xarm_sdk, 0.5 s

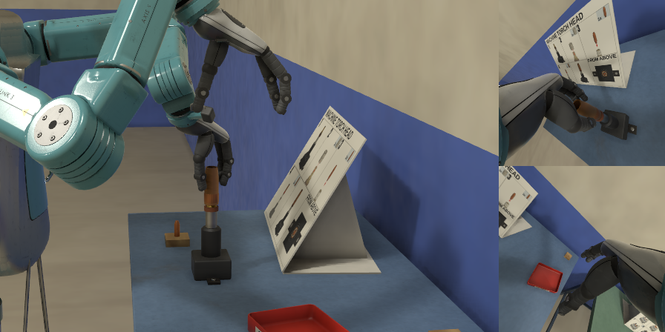R 457 -336 376, 0 0 -100, 100 0 0, 96, tips 15 -12 123, 24 105 124, 6 106 125. L 451 -1 184, 0 0 -100, -66 -75 0, 38, tips 15 -20 125, 24 -74 126, 6 -73 125. Base. Camera 303 -1497 545, 14 97 -22, 99 -14 2
right.set_servo_cartesian([456.7, -336.3, 375.9, 180.0, 0.0, 90.1])
right.set_gripper_position(850)
right.move_thumb(15.1, -12.0, 123.1)
right.move_index(24.0, 105.4, 124.3)
right.move_middle(6.1, 106.1, 125.3)
left.set_servo_cartesian([450.9, -1.1, 184.4, -179.9, 0.1, -41.4])
left.set_gripper_position(341)
left.move_thumb(15.3, -20.1, 124.6)
left.move_index(24.1, -73.9, 125.9)
left.move_middle(6.4, -73.4, 125.4)
base.move(0.0, 0.0, 0.0)

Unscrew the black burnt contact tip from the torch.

right.set_servo_cartesian([456.6, -336.4, 376.0, 180.0, 0.0, 90.0])
right.move_thumb(15.0, -11.9, 123.1)
right.move_index(23.2, 105.6, 124.3)
right.move_middle(5.6, 106.1, 125.3)
left.set_servo_cartesian([452.3, -1.3, 183.4, -179.7, 0.2, -99.6])
left.set_gripper_position(339)
left.move_thumb(15.4, -20.3, 124.6)
left.move_index(24.1, -72.9, 125.9)
left.move_middle(6.4, -74.0, 125.4)
